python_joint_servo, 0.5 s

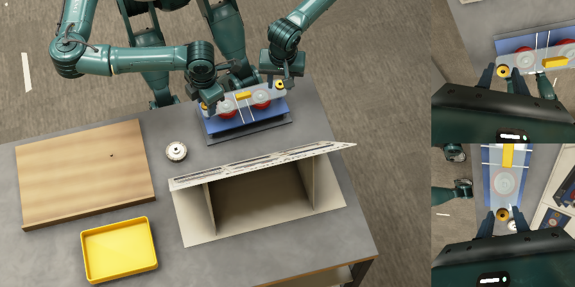R joints 94 30 -92 98 -86 90 147, 458 -94 115, 0 0 -100, 98 20 0, 39. L joints 92 30 -89 94 -88 92 -145, 478 105 116, 0 0 -100, -49 -87 0, 38. Torso joints 306. Base. Camera 1282 -344 1533, -44 14 -88, 38 92 -4
right.servo_j([1.648, 0.521, -1.598, 1.715, -1.506, 1.568, 2.567])
right.gripper.move(0.039)
left.servo_j([1.613, 0.519, -1.555, 1.634, -1.527, 1.607, -2.537])
left.gripper.move(0.038)
torso.move(0.306)
base.move(0.000, 0.000, 0.000)

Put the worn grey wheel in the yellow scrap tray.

right.servo_j([1.673, 0.520, -1.580, 1.715, -1.480, 1.595, 2.571])
right.gripper.move(0.044)
left.servo_j([1.643, 0.514, -1.535, 1.623, -1.500, 1.640, -2.543])
left.gripper.move(0.044)
